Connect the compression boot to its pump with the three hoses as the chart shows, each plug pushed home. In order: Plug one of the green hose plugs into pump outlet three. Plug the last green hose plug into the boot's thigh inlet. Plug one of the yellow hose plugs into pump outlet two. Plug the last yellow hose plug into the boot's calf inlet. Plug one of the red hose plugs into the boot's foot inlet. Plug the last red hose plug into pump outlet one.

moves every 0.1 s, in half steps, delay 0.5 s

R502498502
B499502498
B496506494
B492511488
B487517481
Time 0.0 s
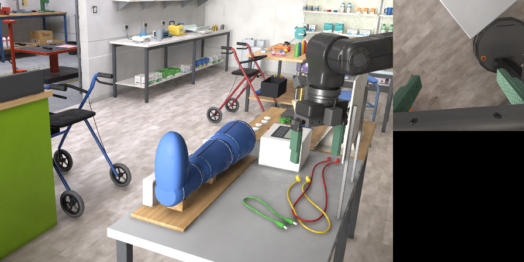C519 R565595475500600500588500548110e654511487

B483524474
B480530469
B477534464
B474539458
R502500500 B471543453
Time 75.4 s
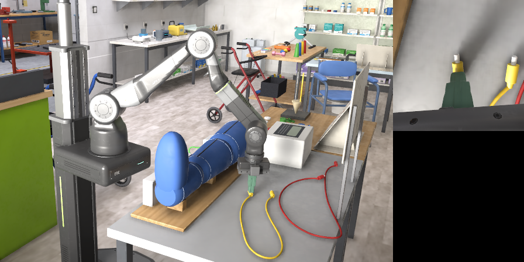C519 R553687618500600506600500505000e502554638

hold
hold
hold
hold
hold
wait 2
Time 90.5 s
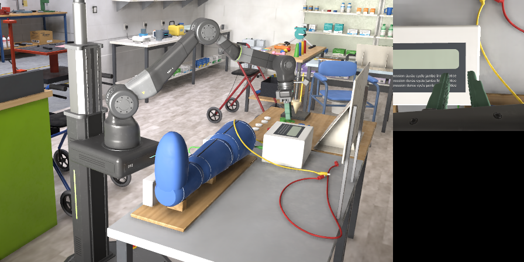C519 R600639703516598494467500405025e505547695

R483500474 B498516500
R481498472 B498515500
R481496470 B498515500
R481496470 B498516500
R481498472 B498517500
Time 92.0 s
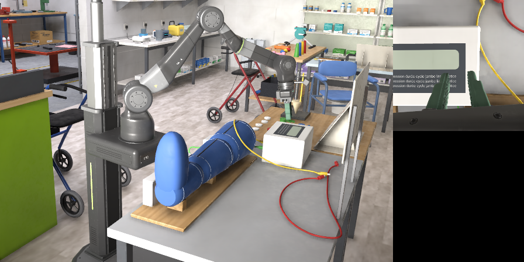C519 R600639702516598494467500406025e509536706

R481496470 B498517500
R479498469 B498517500
R479498469 B498517500
R481498470 B498518500
R482498468 B498518500
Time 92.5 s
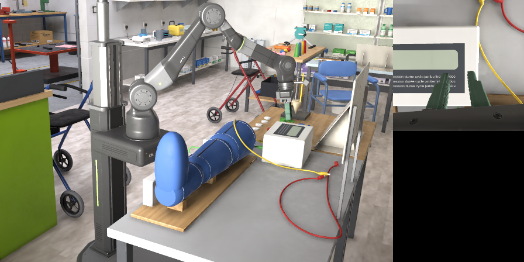C519 R600639702516599494467500405025e511533711

R481498470 B498517500
R481498470 B498517500
R482498468 B498517500
R481498470 B498517500
R479498469 B498516500
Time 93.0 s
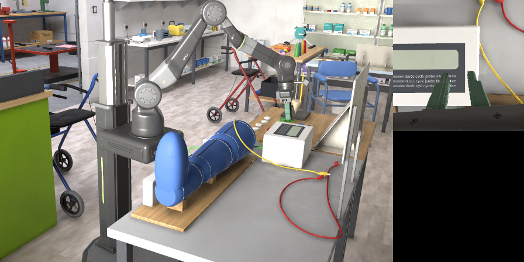C519 R600639702516599494467500405025e513531715

R481496472 B498516499
R481498472 B498516500
R483498472 B499516500
R483498472 B499516500
R483498472 B498516500
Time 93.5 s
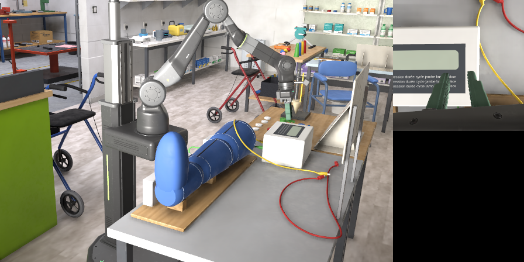C519 R600639702516599494467500405025e515529720

R481498472 B498516500
R481498474 B498515500
R483498474 B498514500
R483498474 B498514500
R485498474 B499514500
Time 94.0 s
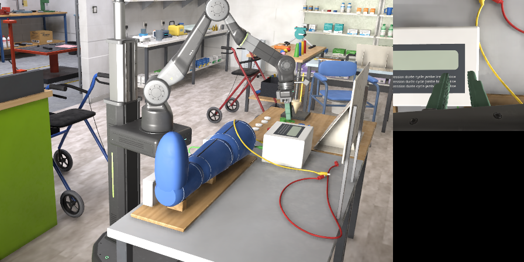C519 R600639702516599494467500406025e517527724

R485498476 B499514500
R485498476 B499514500
R484498478 B498513500
R486498478 B498512500
R484498478 B499512500
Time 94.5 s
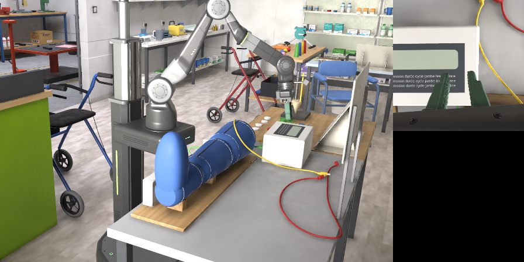C519 R600639702516599494467500406025e519526728

R486498478 B499512500
R488500481 B499511500
R486498482 B499511500
R486498482 B499510500
R488498483 B498510500
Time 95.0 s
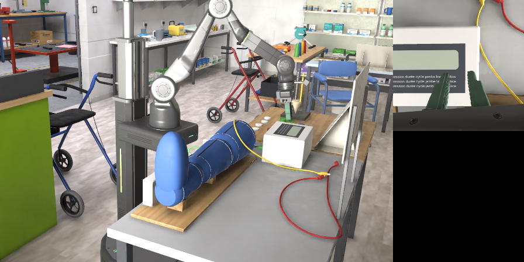C519 R600639702516598494467500406025e521525731

R488498483 B498509500
R490498485 B499509500
R492498485 B500508500
R491498487 B499508500
R489498487 B499507500
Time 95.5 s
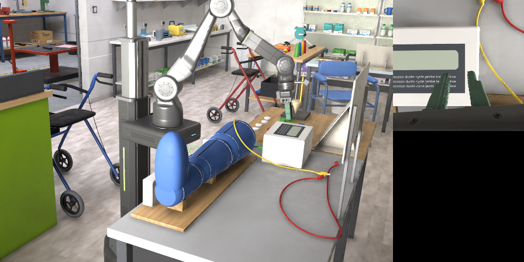C519 R600639702516599494467500405025e523525734

R489498489 B499507500
R491498489 B499506500
R493498491 B499506500
R493498491 B500505500
R493498491 B500505500
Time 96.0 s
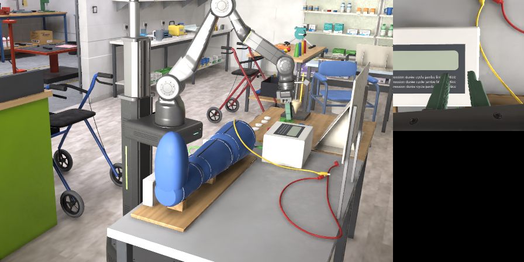C519 R600639702516599494467500406025e524524736

R493498491 B500504500
R494498495 B499503500
R494498495 B499503500
R494498495
B500502500
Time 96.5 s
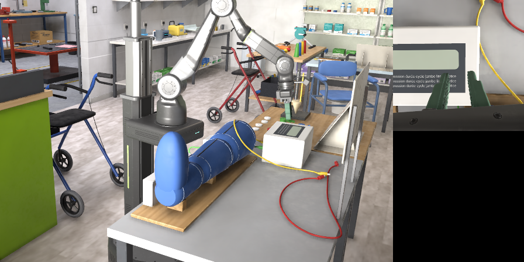C519 R600639702516599494467500405025e525524738

R496500498
hold
hold
R507506489
R523516472500498500500
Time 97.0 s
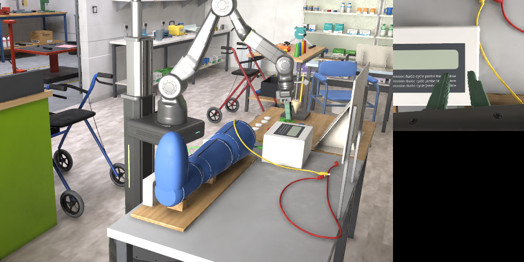C519 R600639702516599494467500406025e525524739

R544528453500494500500
R561536439500494500500
R568544431500494500500
R568546431498494498500
R564546431498492498500
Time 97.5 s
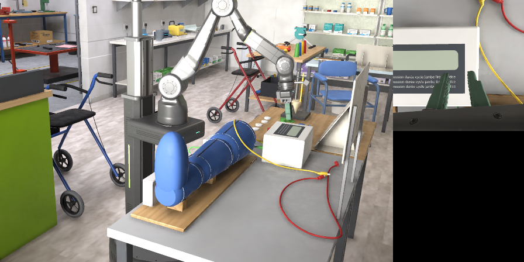C519 R601639702516598494467500406025e526525738

R562548431500492498500
R553560442500494500500
R541572456
R525572475498498498500
R511564489
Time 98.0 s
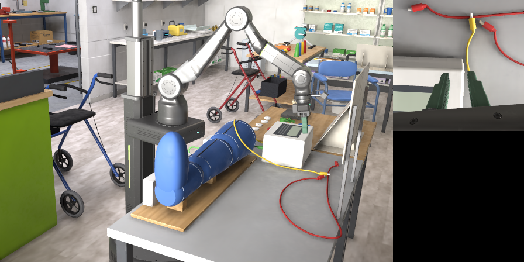C519 R619651683516599495473500404025e546543725

R502546498
R500528500
R498512500
hold
hold
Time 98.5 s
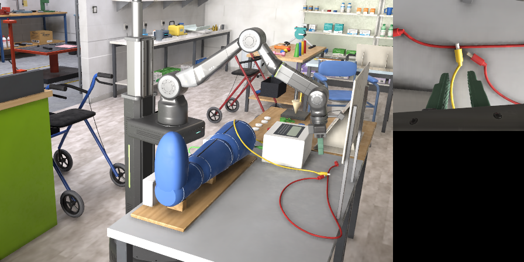C519 R631669671516599496477500403025e557561717

hold
R496510502500498498497
R496524504500494498500
R494540503498492496507
R494550503499492494500
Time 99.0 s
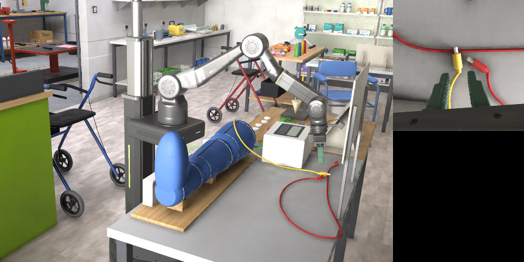C519 R631675671517598496477499403025e558564716

R498544502
R502534500
R504522500
R504512500
R506504499
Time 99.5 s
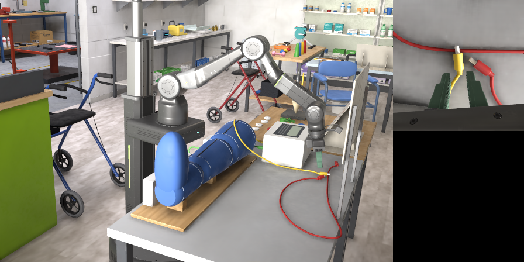C519 R630683671520598496482500402022e560567715

R510500497
R513500495
R512500497
R506498499
hold
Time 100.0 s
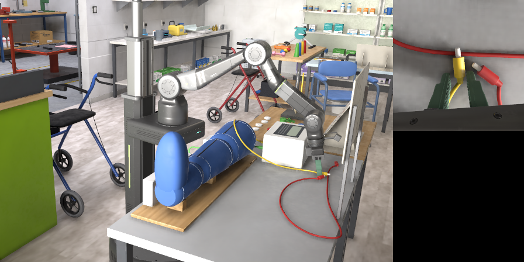C519 R632689671520598496483500401022e562572715

hold
R498498500500500500477
hold
hold
hold
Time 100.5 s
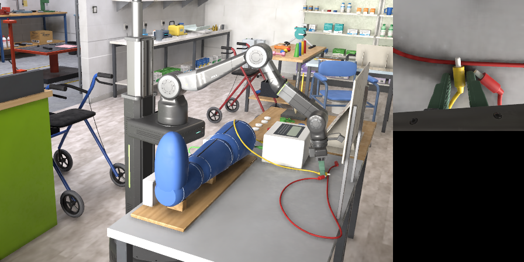C519 R634690671520598496483500401022e563574714

hold
hold
hold
hold
R496482500
R492464499
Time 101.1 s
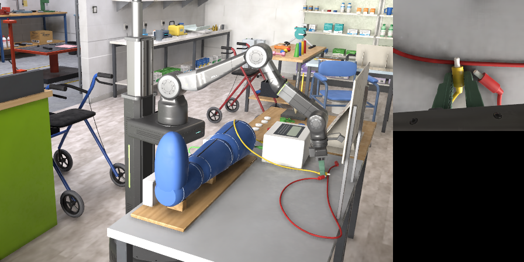C519 R634690670520598496483500401015e563574714

R488438499500502502500
R484418500
R480404502502504504500
R472402501502504504500
R458404501502504504500
R441408503500504502500
R421416503500504502500
